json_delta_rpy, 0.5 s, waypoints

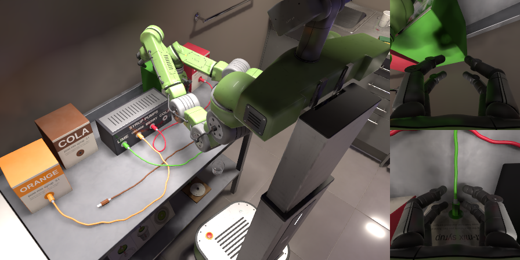R 631 0 57, -7 -1 -100, -19 98 0, 28, tips 18 -22 146, 18 22 147, -18 22 147, -18 -22 146. L 738 98 244, 55 -21 -81, 32 95 -2, 36, tips 18 25 146, 18 -27 147, -18 -25 147, -18 25 147. Base. Camera -302 657 1025, 52 -44 -73, -61 -79 4

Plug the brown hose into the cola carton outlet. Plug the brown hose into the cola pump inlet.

{"right": {"position": {"x": -26.8, "y": -26.2, "z": 29.8}, "rotation": {"roll": -0.3, "pitch": 0.0, "yaw": -4.6}, "grip": 0.27, "thumb": {"thumb_x": 0.3, "thumb_y": -2.8, "thumb_z": -0.1}, "index": {"index_x": 0.0, "index_y": 2.8, "index_z": 0.0}, "middle": {"middle_x": 0.0, "middle_y": 2.8, "middle_z": 0.0}, "ring": {"ring_x": 0.0, "ring_y": -2.9, "ring_z": 0.0}}, "left": {"position": {"x": -83.5, "y": 19.6, "z": -12.5}, "rotation": {"roll": -2.4, "pitch": 6.9, "yaw": 16.9}, "grip": 0.27, "thumb": {"thumb_x": 0.0, "thumb_y": 0.1, "thumb_z": 0.0}, "index": {"index_x": 0.0, "index_y": 0.8, "index_z": -0.2}, "middle": {"middle_x": 0.0, "middle_y": 0.3, "middle_z": -0.1}, "ring": {"ring_x": 0.0, "ring_y": -0.4, "ring_z": -0.1}}, "base": {"forward": 0.1, "left": 0.0, "turn_left": 0.0}}
